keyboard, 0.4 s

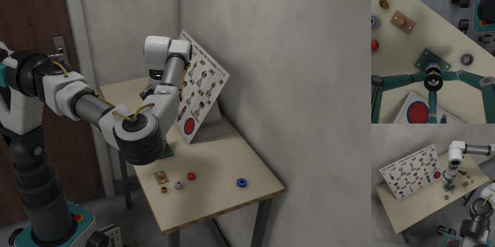R -82 762 972, 0 100 1, -46 -1 89, 29, tips 0 -20 199, 18 11 199, -19 10 199. Base. Camera 875, 0 61 79, 100 0 0

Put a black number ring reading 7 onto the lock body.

> f8 x15
